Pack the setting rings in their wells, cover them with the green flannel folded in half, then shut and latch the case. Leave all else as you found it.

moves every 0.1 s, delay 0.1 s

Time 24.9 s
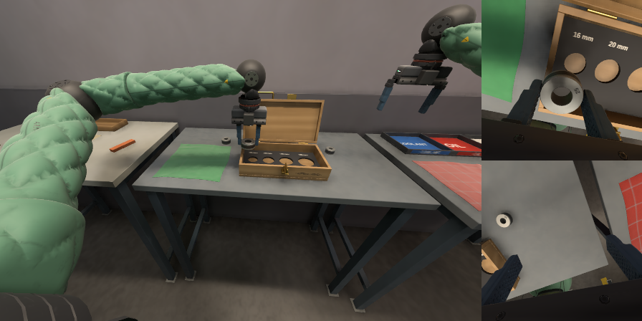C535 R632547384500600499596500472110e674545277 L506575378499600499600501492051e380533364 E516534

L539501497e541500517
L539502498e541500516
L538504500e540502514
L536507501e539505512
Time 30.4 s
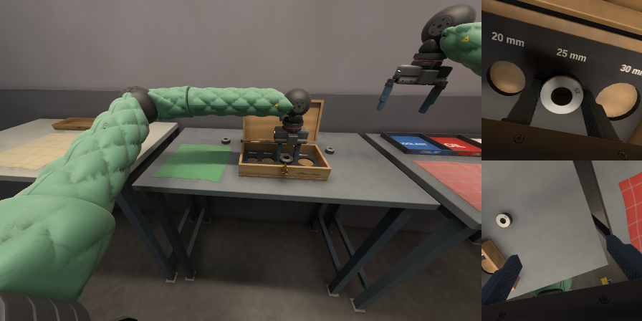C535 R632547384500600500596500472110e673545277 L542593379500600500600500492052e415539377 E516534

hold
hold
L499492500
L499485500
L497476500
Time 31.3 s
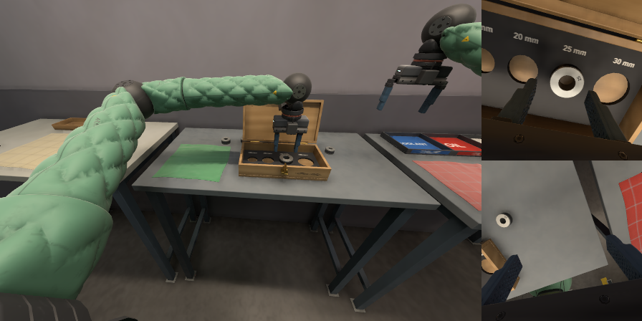C535 R632547384500600500596500472110e673544277 L538582379500600500600500492063e412534375 E516534

L458486497e465498490
L458492498
L460495500
L460496502
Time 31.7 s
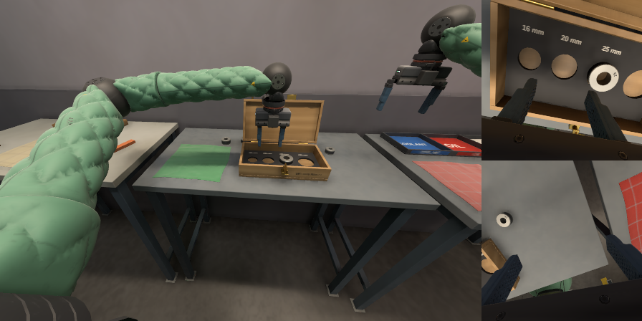C535 R632547384500600500596500472110e673545277 L522576379501600500600499492063e396533371 E516534

L459497502
L458498503e467506486
L458498504e468505485
L460498505e470507485
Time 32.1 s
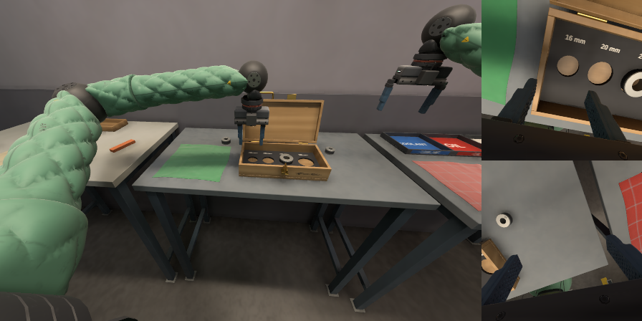C535 R632547384500600500596500472110e674545277 L505576380500600500600499492063e380535364 E516534

L462499506e472509485
L463499510e475509486
L464499515e478509487
L465500523e481509488
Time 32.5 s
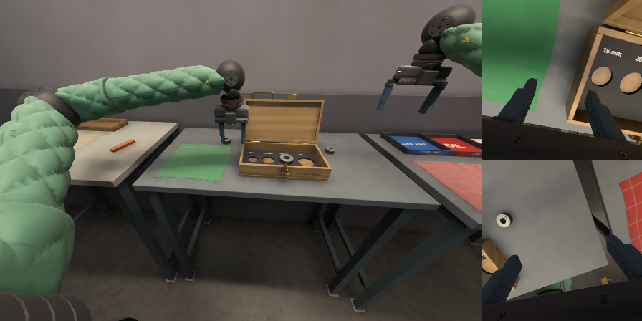C535 R632547384500600499596500472110e674545277 L488575383501600500600499492063e366537357 E516534

L467502529e486509491
L472502534
L480503535
L490504534
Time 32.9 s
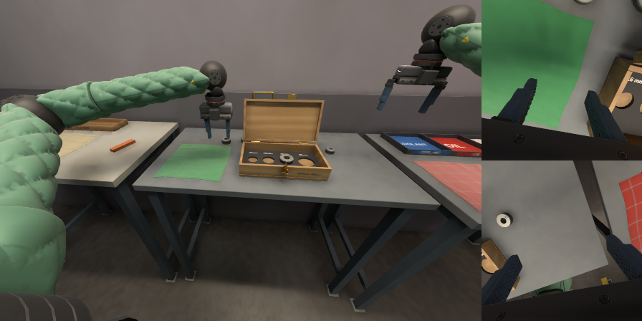C535 R632547384500600500596500472110e674545277 L475576395501600499600499492063e358540351 E516534

L500505531
L507507530501500501500
L510508533e523501517
L512509535e526501518
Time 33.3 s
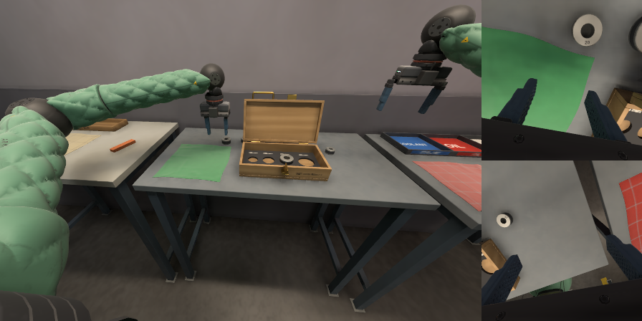C535 R632547384500600499596500472110e674545277 L473579410500600499600500492063e361542354 E516534

L512510535e527504518
L509510526e523506515
L506505516
L502501507
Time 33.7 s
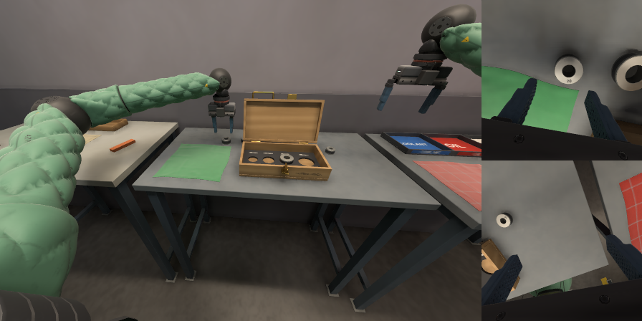C535 R632547384500600499596500472110e674545277 L478584424500600499600500492063e369542360 E516534

hold
L500498499
hold
hold
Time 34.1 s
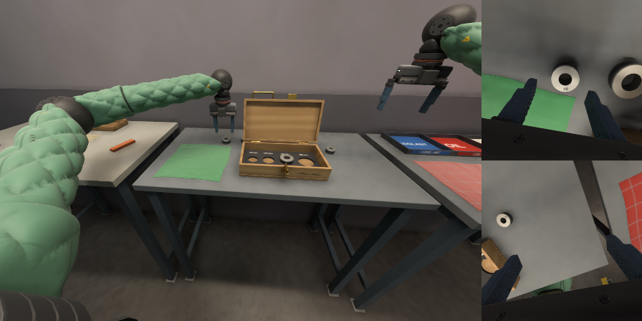C535 R632547384500600500596500472110e674545277 L479584426500600500600500492063e371543361 E516534

hold
L501498499
hold
hold
L500499498
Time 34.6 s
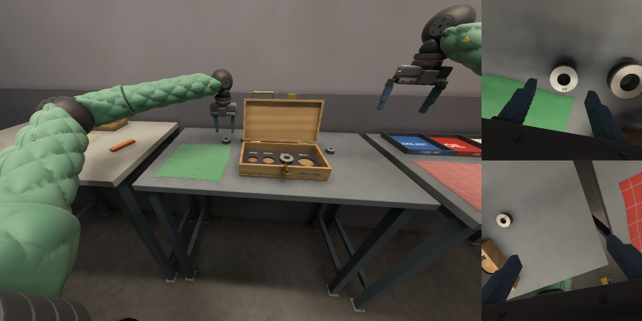C535 R632547384500600499596500472110e674545277 L479584426500600500600500492063e371543361 E516534

hold
hold
L500502500
L500506500
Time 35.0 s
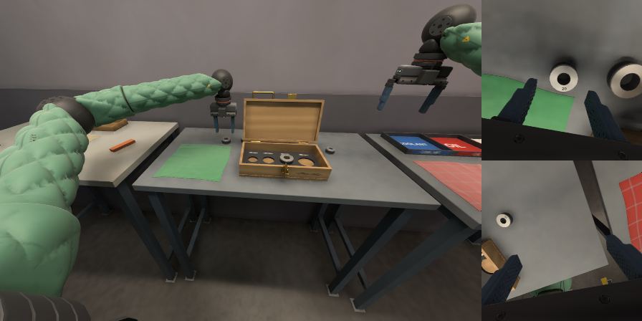C535 R632547384500600500596500472110e674545277 L479585426500600500600500492063e371543361 E516534

L500512499
L500517499500500500503
L500520500
L501519500
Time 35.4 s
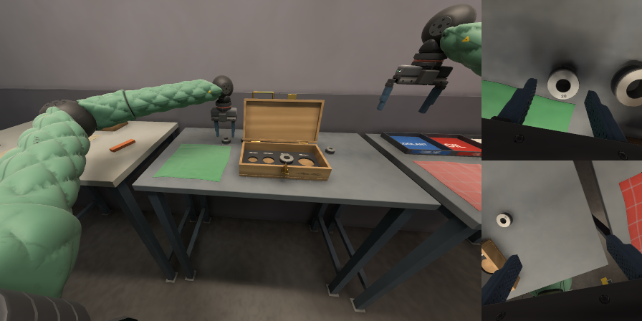C535 R632547384500600500596500472110e674545277 L479591426500600500600500492064e371545361 E516534

L501513499501499500496
L500507499
L500502499500500500500
hold
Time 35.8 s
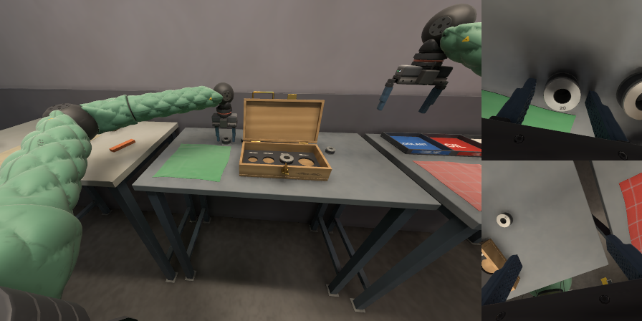C535 R632547384500600499596500472110e674545277 L480597426500600500600500493062e371548361 E516534

L500499500
L499499500500500500470
hold
hold
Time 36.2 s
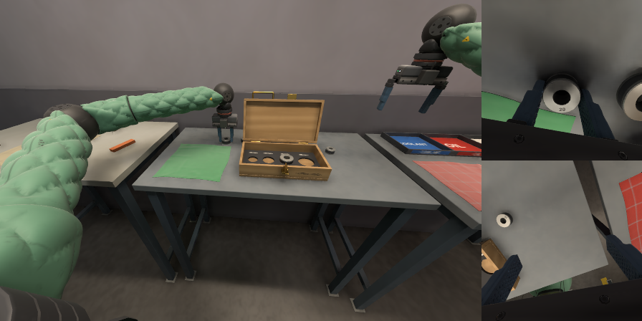C535 R632547384500600500596500472110e674545277 L480597426500600500600500493044e371548361 E516534

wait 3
L500492498
L499484498
L499472496e504490501
L498465492e503487500
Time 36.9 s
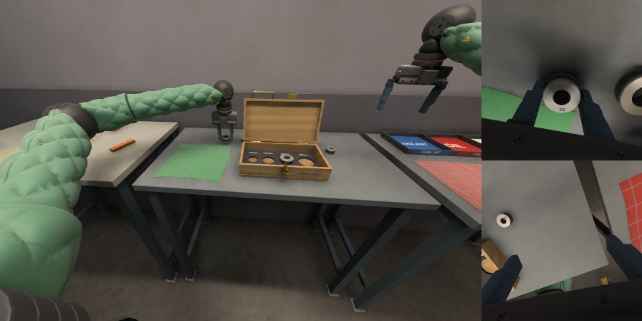C535 R632547384500600499596500472110e674544277 L479593426499600500600501493044e371547361 E516534

L497466484e499489498
L495474476e494493496
L493479467e488496492
L491482459e486497490
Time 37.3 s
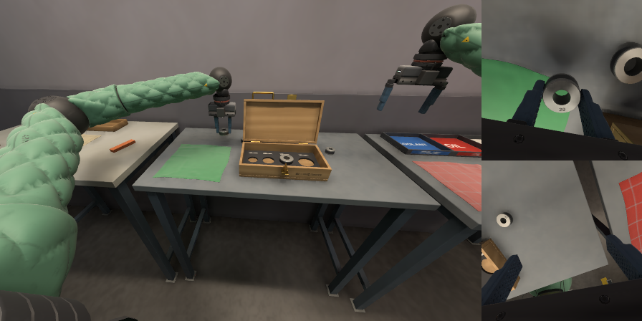C535 R632547384500600500596500472110e674545277 L478582418500600500600500493044e368543359 E516534

L493486457e486499490
L497489459e490499493
L503492461e495499497
L510494461e500498500
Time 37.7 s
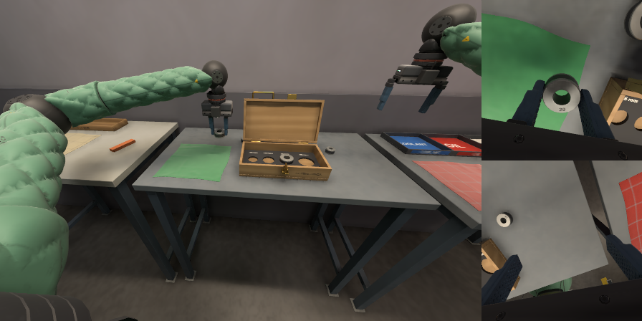C535 R632547384500600500596500472110e674545277 L476576401500600500600500493044e361540354 E516534

L519495461e508497506
L525496463e515497511
L531497467e522495515
L534498473e527496517
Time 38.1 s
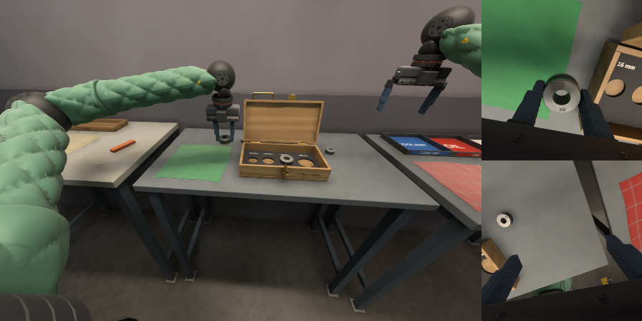C535 R632547384500600500596500472110e674545277 L484576385499600500600501493044e362539354 E516534

L537498483e533496520
L538498490e536496521
L540500495e539497521
L540502498e540499520
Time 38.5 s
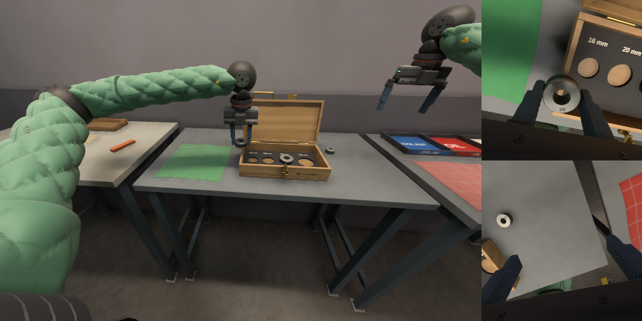C535 R632547384500600499596500472110e674545277 L500575379499600500600501493044e374535361 E516534

L539503500e539500519
L537505501e537501517
L534513502e535507516
L529519503500501499500e530511513
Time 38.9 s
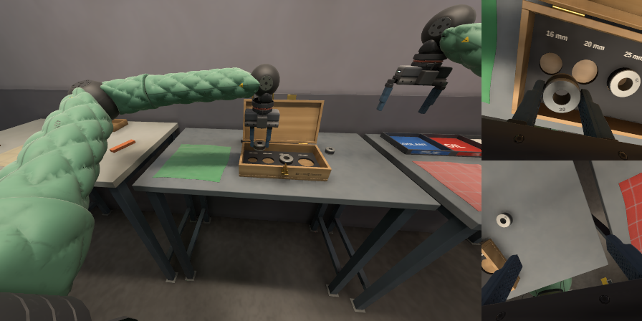C535 R632547384500600500596500472110e673545277 L517578379499600500600501493044e390534369 E516534

L520516502
L511511502
L504504501
hold
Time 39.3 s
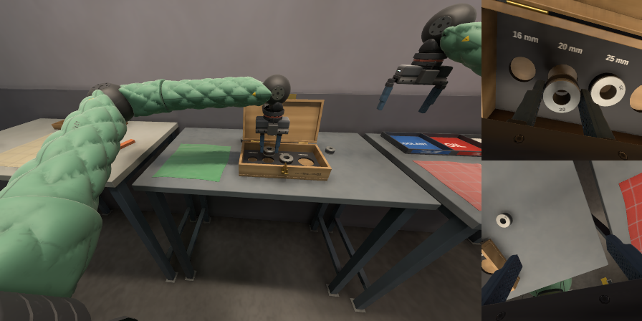C535 R632547384500600499596500472110e673544277 L525585381500600499600500492044e399536372 E516534

hold
hold
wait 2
L498498499
hold
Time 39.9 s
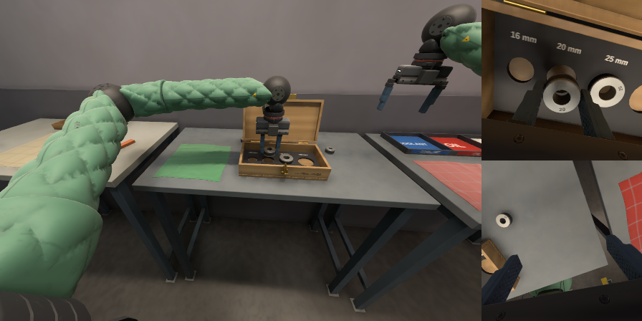C535 R632547384500600500596500472110e673544277 L525585381500600499600500492044e399536372 E516534

L498498500
hold
hold
hold
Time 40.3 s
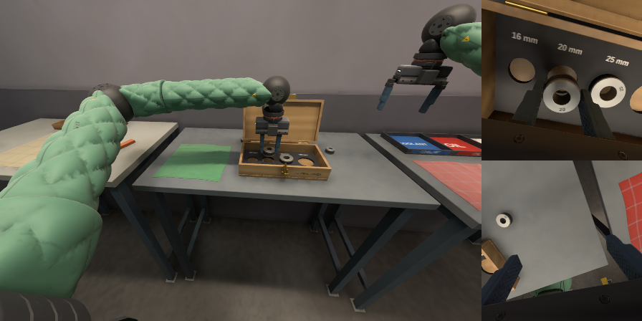C535 R632547384500600500596500472110e673544277 L525585381500600499600500492044e399537372 E516534

L499499499
L499500499
L499502499
L499504499
L499504499
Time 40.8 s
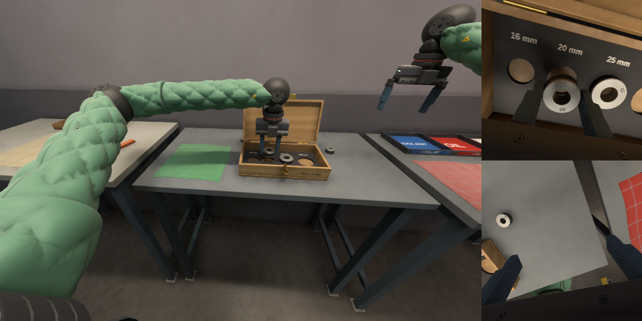C535 R632547384500600500596500472110e673545277 L525586381500600500600500492044e399537372 E516534

L499504499
L499504499
L498504500
L498504500501499500500
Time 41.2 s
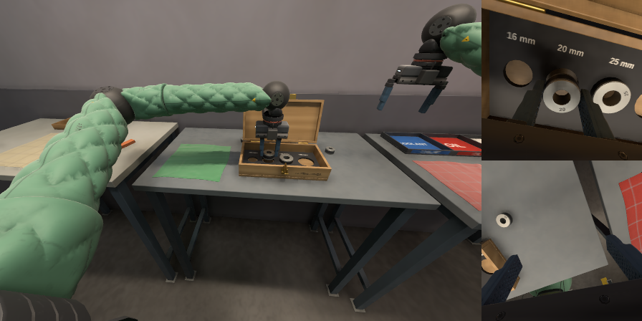C535 R632547384500600500596500472110e673545277 L525589381500600499600500492044e399538373 E516534

L499503500
L499503499
L499502499
L499501499
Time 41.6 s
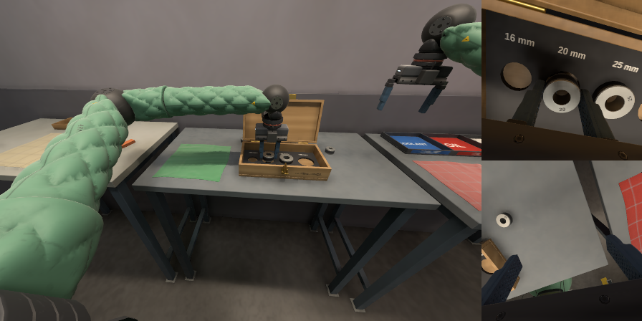C535 R632547384500600500596500472110e673544277 L525591381500600500600500493044e399540373 E516534

L499500499
L499500499
L499500500
L499501500
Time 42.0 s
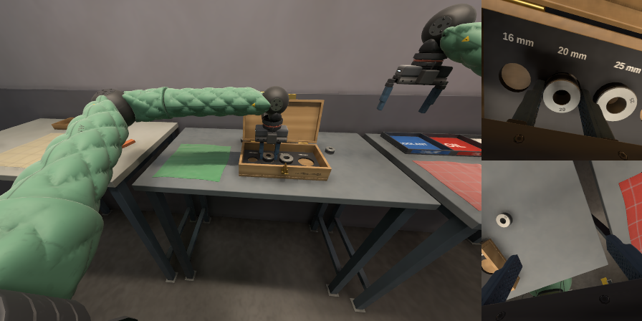C535 R632547384500600500596500472110e673545277 L525592381500600500600500493044e399540373 E516534

L499501499
L499501499
L499500499
L499501499
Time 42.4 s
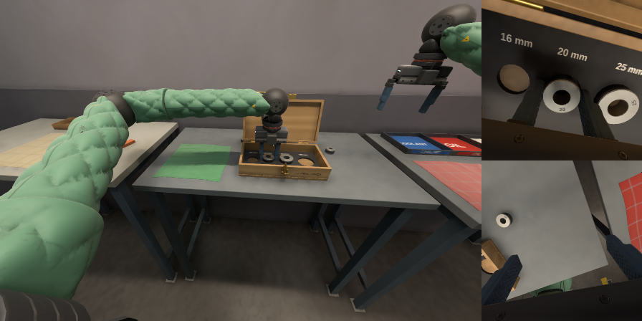C535 R632547384500600500596500472110e673544277 L525594381500600500600500493044e399541373 E516534

L499501499
L499498499
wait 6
L499498500
hold
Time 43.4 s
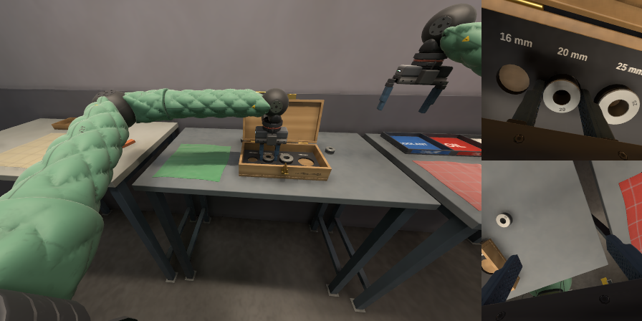C535 R632547384500600500596500472110e673544277 L525594381500600500600500493044e399541373 E516534

hold
hold
L499498499500500500514
L499499499500500500509
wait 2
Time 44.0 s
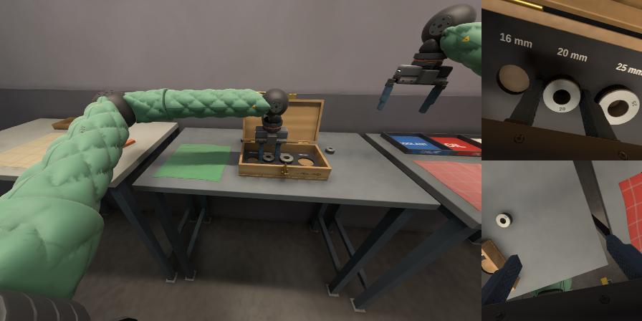C535 R632547384500600500596500472110e673544277 L525594381500600500600500493054e399541373 E516534

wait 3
L499494499
L499486500
L499476499500499500500
L498467498500496500500
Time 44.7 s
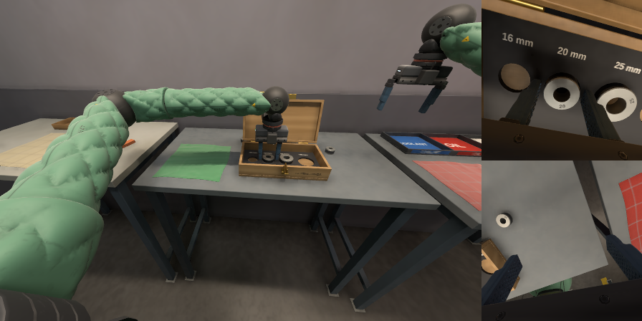C535 R632547384500600499596500472110e673545277 L525591381500600500600500493053e399540373 E516534

L493465494500492500500
L487469488500487500500
L483477486500484500500e488489494
L482486488499483500505e486492493
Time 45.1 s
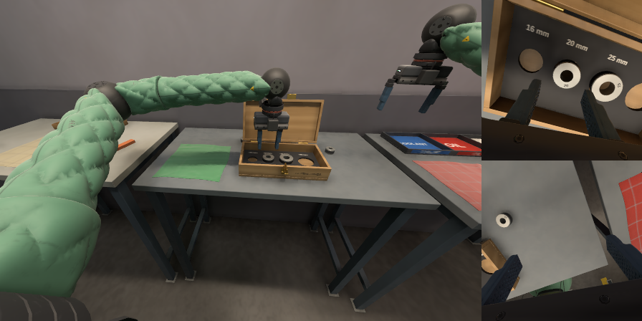C535 R632547384500600500596500472110e673544277 L522578379500600500600500504053e396534371 E516534

L481492491500483500500
L481496494500484500500
L480496495501483500500
L479498496501483501500
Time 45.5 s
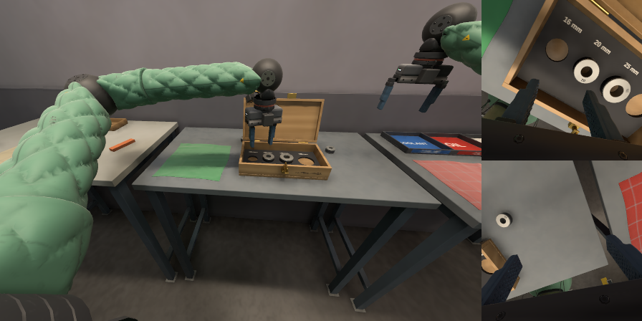C535 R632546384500600499596500472110e673544277 L515574375500600500596500529058e389530368 E516534

L478498497500484501500
L477498498500484501500
L476498499501483501505
L475498500501483500503e482499491
